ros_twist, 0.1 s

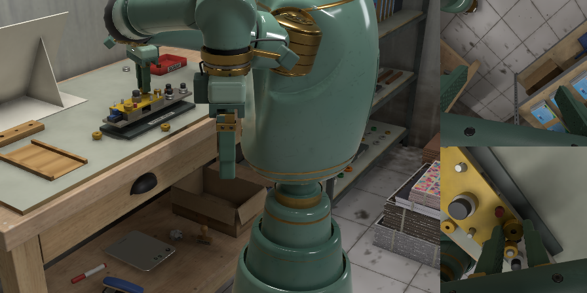R 419 -182 102, 0 0 -100, 52 -85 0, 24. L 185 578 276, 0 0 -100, 0 100 0, 110. Base. Camera 181 1317 638, 2 -90 -43, -100 -1 -1

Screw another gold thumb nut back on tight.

right_twist: {linear: {x: -0.001, y: -0.001, z: 0.000}, angular: {x: 0.07, y: -0.05, z: -2.09}}
right_gripper: {position: 0.013}
left_twist: {linear: {x: 0.000, y: 0.000, z: 0.000}, angular: {x: 0.00, y: 0.00, z: 0.00}}
left_gripper: {position: 0.110}
cmd_vel: {linear: {x: 0.000, y: 0.000}, angular: {z: 0.00}}
